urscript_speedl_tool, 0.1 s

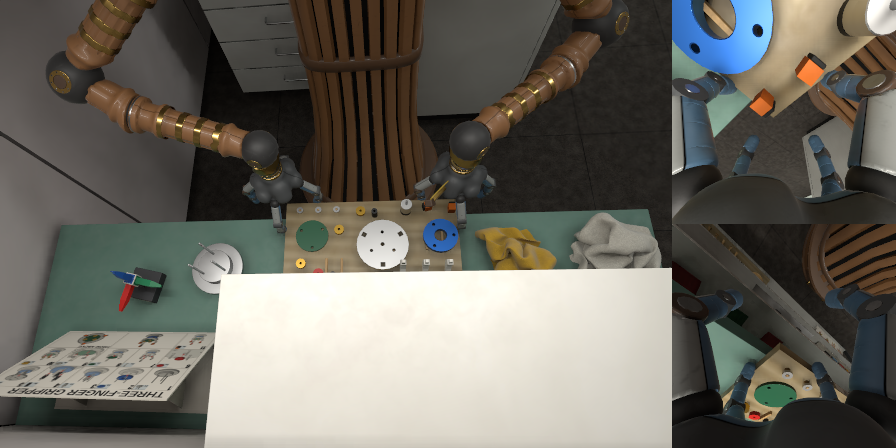R -256 1108 474, -1 100 0, 100 1 -5, 150, tips 0 -85 179, 85 0 179, 0 85 179, -85 0 178. L 196 1106 466, 1 100 0, -100 1 -2, 133, tips 0 78 179, 82 -16 178, 0 -75 179, -75 0 179. Base. Camera 1125, -10 94 34, 99 10 0

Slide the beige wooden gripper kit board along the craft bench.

speedl(in_tool([0.000, 0.000, 0.000, 0.00, 0.00, 0.00]), a=5) # right
rq_move(59) # right
set_thumb([0.000, 0.000, 0.000]) # right
set_index([0.000, 0.000, 0.000]) # right
set_middle([0.000, 0.000, 0.000]) # right
set_ring([0.000, 0.000, 0.000]) # right
speedl(in_tool([0.000, 0.000, 0.000, 0.00, 0.00, 0.00]), a=5) # left
rq_move(69) # left
set_thumb([0.000, 0.011, 0.000]) # left
set_index([0.015, 0.000, -0.001]) # left
set_middle([0.000, -0.016, 0.000]) # left
set_ring([-0.016, 0.000, 0.000]) # left
set_base([0.000, 0.000, 0.00])
